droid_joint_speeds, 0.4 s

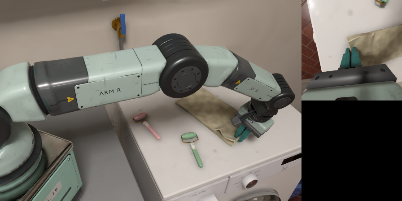R joints 48 83 2 41 12 62 -26, 471 -467 23, 12 21 -97, 46 86 24, 8. Camera -203 -438 701, 70 30 -66, 39 -92 0

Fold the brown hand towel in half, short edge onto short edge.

[-0.01, -0.14, 0.00, 0.15, 0.00, -0.02, 0.02, 0.95]
